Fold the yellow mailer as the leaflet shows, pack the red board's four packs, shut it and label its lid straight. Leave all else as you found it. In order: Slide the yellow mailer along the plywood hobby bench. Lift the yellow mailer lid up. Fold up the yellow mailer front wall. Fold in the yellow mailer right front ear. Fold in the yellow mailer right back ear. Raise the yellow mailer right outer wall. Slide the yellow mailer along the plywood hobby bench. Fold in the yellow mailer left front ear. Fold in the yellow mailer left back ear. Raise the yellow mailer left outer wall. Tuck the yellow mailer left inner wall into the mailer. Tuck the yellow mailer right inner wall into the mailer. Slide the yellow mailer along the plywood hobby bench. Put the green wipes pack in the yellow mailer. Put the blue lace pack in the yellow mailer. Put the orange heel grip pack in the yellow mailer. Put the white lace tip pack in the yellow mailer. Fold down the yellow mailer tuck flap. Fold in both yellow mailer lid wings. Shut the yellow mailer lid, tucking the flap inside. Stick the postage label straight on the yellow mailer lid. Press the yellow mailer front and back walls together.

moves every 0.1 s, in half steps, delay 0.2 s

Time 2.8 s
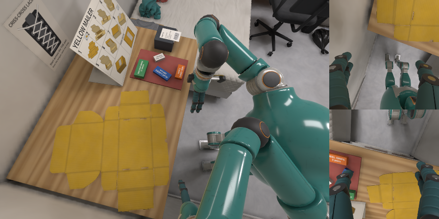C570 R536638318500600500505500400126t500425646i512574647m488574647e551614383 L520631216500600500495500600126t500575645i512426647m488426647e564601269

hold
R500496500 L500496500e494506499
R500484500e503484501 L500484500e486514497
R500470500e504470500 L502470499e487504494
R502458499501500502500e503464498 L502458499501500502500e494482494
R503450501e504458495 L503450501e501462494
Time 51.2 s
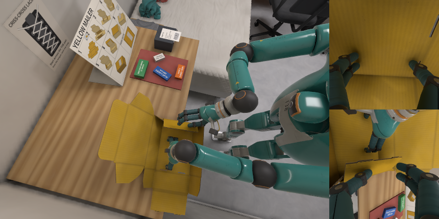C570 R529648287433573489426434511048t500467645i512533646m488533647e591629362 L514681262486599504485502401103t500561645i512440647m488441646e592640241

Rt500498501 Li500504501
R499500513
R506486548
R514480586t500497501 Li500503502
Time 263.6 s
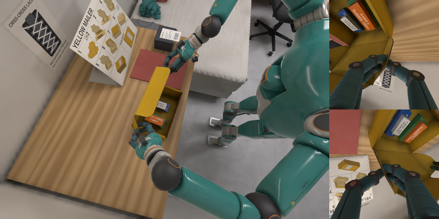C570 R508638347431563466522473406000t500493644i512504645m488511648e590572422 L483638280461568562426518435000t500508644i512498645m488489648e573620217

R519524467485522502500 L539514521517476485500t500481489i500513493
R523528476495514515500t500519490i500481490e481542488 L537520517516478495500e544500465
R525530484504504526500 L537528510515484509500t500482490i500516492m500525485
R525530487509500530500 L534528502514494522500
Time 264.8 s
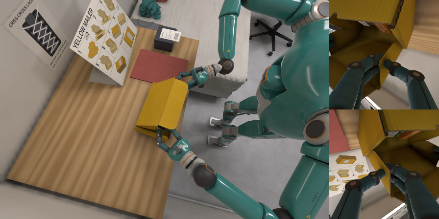C570 R520653336406525475520478404000t500494643i512507647m488509647e580601416 L503652282437527573431523432000t500507643i512493647m488493646e605642203

R510536501511498529500t500513494i500483492m500481490 L512536500507502533500t500487494i500515492m500518490
R507524500507500519500t500505498i500494497m500493497 L507522500507500522500t500496498i500505498m500506497
Rt500499500i500501500m500501500 Lt500501500i500499500m500499500
Rt500498500i500502500m500502500 Lt500502500i500498500m500498500
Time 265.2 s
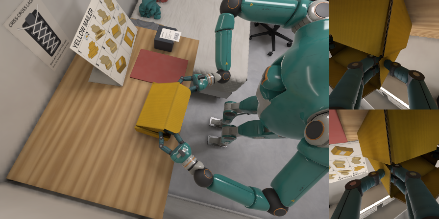C570 R523660336403505475524491403000t500494643i512507647m488509647e579613411 L506659281434506575426508433000t500507643i512493647m488493646e616666217

Rt500497500i500503500m500503500 L499500503t500503500i500497500m500497500
Rt500496500i500503499m500504499 Lt500504500i500496499m500496499
Rt500486501i500513499m500511499 Lt500515502i500485500m500487500
Rt500478501i500516499m500514499 Lt500521502i500484500m500485500
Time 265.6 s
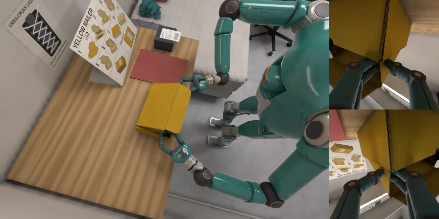C570 R523661336403503475524493403003t500491644i512510648m488512647e579615410 L506660281433502574426507433003t500510643i512491647m488490647e617669220

Rt500486501m500511500 Lt500520501i500487500
Ri500507500 Lt500506500
R504498502 L501500494t500498500
R526496515t500501500 L515498472t500495500
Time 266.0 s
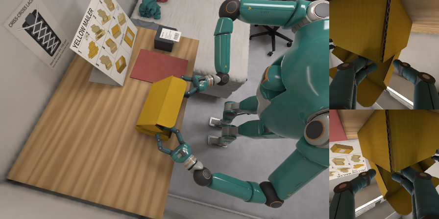C570 R523661336403503475524493403034t500473645i512524646m488524646e579615410 L506660282433502575426507433036t500530645i512476647m488477646e617669220

R551492529e507492526 L528494447
R560486536499500494500 L530484439497500495500
R551476536499502487500 L521476440493498488500e523450443
R535466537499504479500 L511468446490496480500e509422428
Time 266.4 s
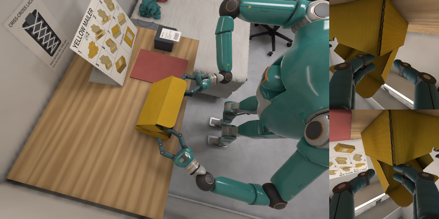C570 R529660339403503475524493403036t500473645i512526647m488526647e580614414 L509660275433502574426507433037t500528645i512474647m488474646e621668218

R526458538496506474500t500498500i500502500m500502500 L505460452490494476500t500502500i500498499m500498500e501404426
R525454536496506472500 L500456455487494475500
R525458532496506472500 L501460460487496475500i500499500m500498500
R514474519498504482500 L500474477492498484500
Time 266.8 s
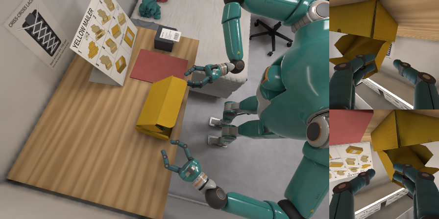C570 R538653348404516478521488403037t500473645i512526647m488526647e583604423 L512653263432516572429512430037t500528645i512473647m488474646e624653204

L499492491
hold
hold
hold
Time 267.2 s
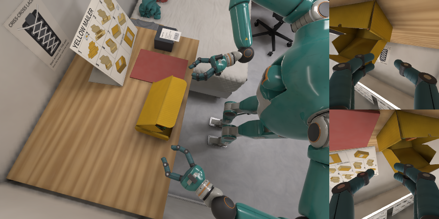C570 R542648352407529480516484403040t500471645i512528647m488528647e587596429 L512648258434529569432516428040t500529645i512472647m488472647e622639196

hold
Le500512504
Le500540519
Le497564533
Le493570542
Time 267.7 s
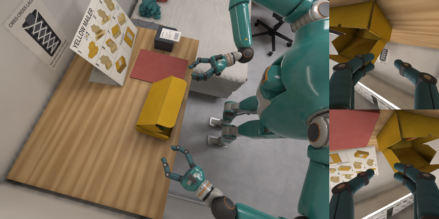C570 R541648352406529480516484403040t500471645i512528647m488528647e587596429 L512648257434529569432516428040t500529645i512472647m488472647e622640197

Le487570548
L498498501e483568553
Le479566558
Le475560563
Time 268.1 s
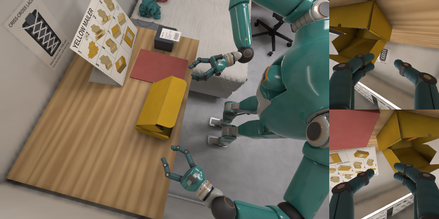C570 R541648352406529480516484403040t500471645i512528647m488528647e587596429 L512648257434529569432516428040t500529645i512472647m488472647e621655206

Le473554566
Le473544562
Le482526539
hold
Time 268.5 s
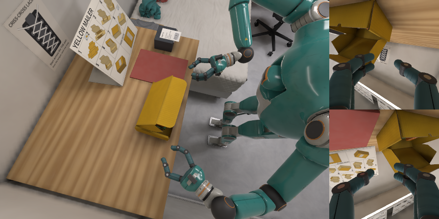C570 R541648352406529480516484403040t500471645i512528647m488528647e587596429 L512648257434529569432516428040t500529645i512472647m488472647e616668219

hold
hold
L502500499
R501500497 L503500498500498500500 B500501498
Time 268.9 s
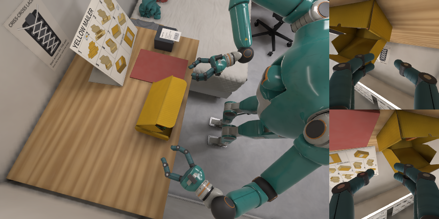C570 R541648352406529480516484403040t500471645i512528647m488528647e587596429 L512648257434529569432516428040t500529645i512472647m488472647e613671224

R500500496500498500500 L506500494 B500502496
R499500494 L506502491500498500500 B500503494
R497500492500496500500 L510500489500496500500 B500503491
R496500490500494500500 L513500487500494500500 B500504489
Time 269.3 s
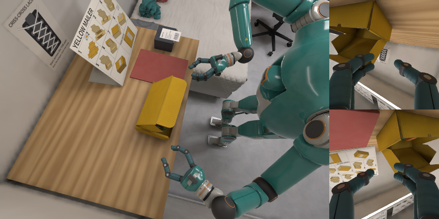C570 R541648352406529480516484403040t500471645i512528647m488528647e587596429 L512648257433529569432516428040t500529645i512472647m488472647e614671224

R496500490500494500500 L514500484500494500500 B499505487
R497500488500494500500e498492497 L516500480500494500500 B499506485
R495498484500494500500 L520500478500494500500 B499507483
R495500484500492500500 L520500476500494500500 B499508482
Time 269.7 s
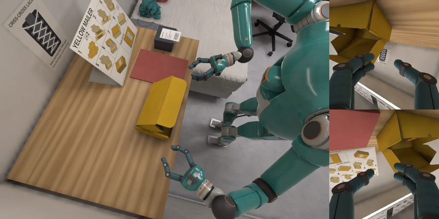C570 R541648352406529480516484403040t500471645i512528647m488528647e590596430 L512648258433529568433516428040t500529645i512472647m488472647e614672223

R494500483500492500500 L520500476500492500500 B499508480
R494500483500492500500 L523500476500492500500 B500509479
R496500482500492500500 L525500475500492500500 B500509478
R494500480500490500500 L524500471500490500500 B499509478
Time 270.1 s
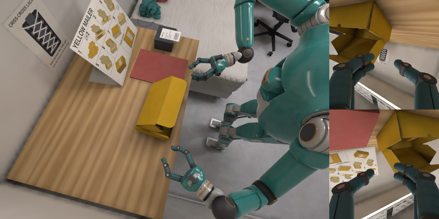C570 R541648352406529480516484403040t500471645i512528647m488528647e595595429 L512648257433529569433516428040t500529645i512472647m488472647e613673221

R494500480500490500500 L525500472500490500500 B499509477
R496500482500490500500 L527500471500492500500 B499509477
R493500481500490500500e497492495 L525502472500492500500 B499510477
R493500481500490500500 L525500472502490499500 B499510477
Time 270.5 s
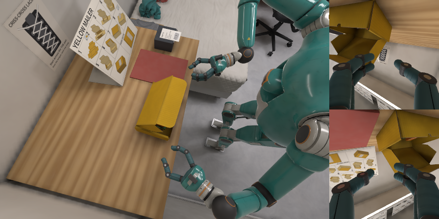C570 R541648352406529480516484403040t500471645i512528647m488528647e601595429 L512648257433529568433516428040t500529645i512472647m488472647e613673219

R496500482500492500500 L524498471500490500500e531506504 B499509477
R497500483500492500500 L524500473500492500500 B499509478
R495500484499492498500 L523500476500492500500 B499508479
R494500483500492500500 L521502477500492500500 B500508480
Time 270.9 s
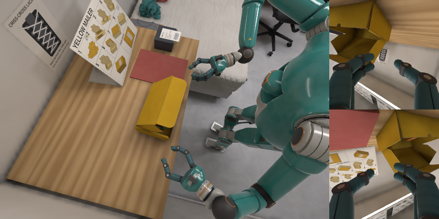C570 R541648352406529480516484403040t500471645i512528647m488528647e607594427 L512648257433529568433516428040t500529645i512472647m488472647e612674218

R495500484500492500500 L520500478500494500500 B500508482
R494500487500492500500 L518500479500494500500 B499507484
R497500488500494500500 L517500482500494500500 B499506485
R499500491500496500500 L515500486500494500500 B500505487
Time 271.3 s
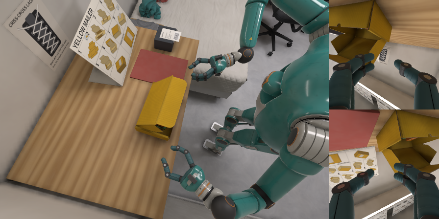C570 R541648352407529480516484403040t500471645i512528647m488528647e612594426 L512648257433529569433516428040t500529645i512472647m488472647e611675217

R497500492500496500500 L511500488 B500504489
R496500493500496500500 L508500490500498500500 B500503491
L507500493500498500500 B499503494
R501500497 L504500495 B499502496
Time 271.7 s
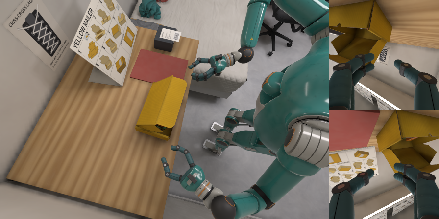C570 R541648352406529480516484403040t500471645i512528647m488528647e616594426 L512648258434529569432516428040t500529645i512472647m488472647e612675217

hold
hold
hold
hold
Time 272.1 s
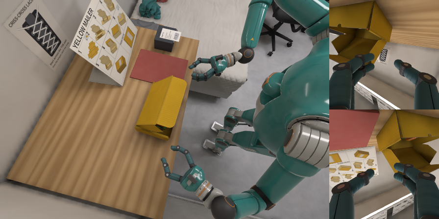C570 R542648352406529481515484402040t500471645i512528647m488528647e617594425 L512648257434529569432516428040t500529645i512472647m488472647e611675216

hold
R503488493490510495500 L491496501497504492500
R504476488479522489500t500497500i500503500m500503500 L480492503495508484500t500503500i500497500m500497500
R504472483477526486500 L475490501493510481500
R504472483476524484500 L477490500493508481500i500497500
